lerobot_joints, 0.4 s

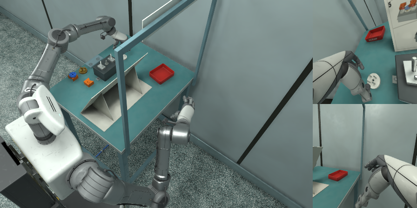R joints 27 24 -3 129 38 -74 41, 645 -168 164, 34 63 -70, 89 2 45, 104, tips 9 -10 133, 25 112 135, 7 113 135, -11 113 131. L joints 86 60 -94 50 139 -55 -53, 788 446 61, 0 0 -100, -70 72 0, 32, tips 14 -17 123, 17 -84 125, 7 -47 80, -11 -44 71. Torso joints 641. Base. Camera -19 -591 1220, 45 39 -80, 70 -71 5
{"right_j1.pos": 26.7, "right_j2.pos": 23.6, "right_j3.pos": -2.6, "right_j4.pos": 129.4, "right_j5.pos": 38.2, "right_j6.pos": -73.7, "right_j7.pos": 41.0, "right_grip.pos": 100, "right_thumb_x.pos": 8.8, "right_thumb_y.pos": -10.0, "right_thumb_z.pos": 133.1, "right_index_x.pos": 24.9, "right_index_y.pos": 112.3, "right_index_z.pos": 134.9, "right_middle_x.pos": 6.5, "right_middle_y.pos": 112.7, "right_middle_z.pos": 135.3, "right_ring_x.pos": -11.4, "right_ring_y.pos": 113.1, "right_ring_z.pos": 131.3, "left_j1.pos": 85.5, "left_j2.pos": 60.4, "left_j3.pos": -94.4, "left_j4.pos": 49.9, "left_j5.pos": 138.7, "left_j6.pos": -54.7, "left_j7.pos": -53.4, "left_grip.pos": 31, "left_thumb_x.pos": 14.2, "left_thumb_y.pos": -17.5, "left_thumb_z.pos": 123.2, "left_index_x.pos": 16.6, "left_index_y.pos": -84.0, "left_index_z.pos": 124.5, "left_middle_x.pos": 6.7, "left_middle_y.pos": -47.1, "left_middle_z.pos": 80.4, "left_ring_x.pos": -10.7, "left_ring_y.pos": -43.8, "left_ring_z.pos": 71.3, "t1.pos": 640.8, "forward.pos": 0.0, "left.pos": 0.0, "turn_left.pos": 0.0}

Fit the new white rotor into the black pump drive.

{"right_j1.pos": 26.7, "right_j2.pos": 23.6, "right_j3.pos": -2.6, "right_j4.pos": 129.4, "right_j5.pos": 38.2, "right_j6.pos": -73.7, "right_j7.pos": 41.0, "right_grip.pos": 100, "right_thumb_x.pos": 8.8, "right_thumb_y.pos": -9.9, "right_thumb_z.pos": 133.1, "right_index_x.pos": 24.9, "right_index_y.pos": 112.2, "right_index_z.pos": 134.9, "right_middle_x.pos": 6.5, "right_middle_y.pos": 112.7, "right_middle_z.pos": 135.4, "right_ring_x.pos": -11.4, "right_ring_y.pos": 113.0, "right_ring_z.pos": 131.4, "left_j1.pos": 84.8, "left_j2.pos": 60.2, "left_j3.pos": -94.0, "left_j4.pos": 49.9, "left_j5.pos": 138.6, "left_j6.pos": -54.4, "left_j7.pos": -53.9, "left_grip.pos": 31, "left_thumb_x.pos": 14.4, "left_thumb_y.pos": -16.8, "left_thumb_z.pos": 123.7, "left_index_x.pos": 16.7, "left_index_y.pos": -84.6, "left_index_z.pos": 125.0, "left_middle_x.pos": 6.7, "left_middle_y.pos": -46.5, "left_middle_z.pos": 79.8, "left_ring_x.pos": -10.9, "left_ring_y.pos": -43.7, "left_ring_z.pos": 70.5, "t1.pos": 640.6, "forward.pos": 0.0, "left.pos": 0.0, "turn_left.pos": 0.0}
